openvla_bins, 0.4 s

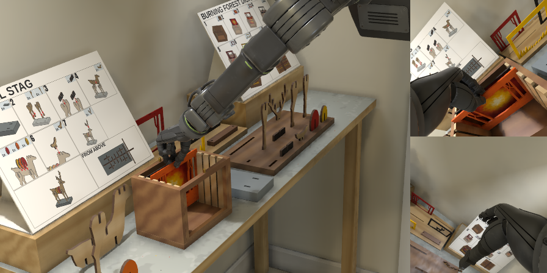R 121 -466 1773, 5 92 38, -82 -17 54, 81, tips 13 -10 103, 18 89 104, 3 89 105, -11 90 102, -24 88 86. L -69 58 1489, -7 89 45, 81 31 -49, 0, tips 12 -34 103, 20 -43 106, 5 -43 105, -9 -36 47, -18 -35 43. Base. Camera 763, -5 -92 -38

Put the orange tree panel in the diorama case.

128 128 128 128 128 128 255 128 128 128 128 128 128 128 128 128 128 128 128 128 128 128 128 129 127 128 128 128 6 127 143 133 130 116 131 128 120 132 128 128 128 128 128 128 128 128 128
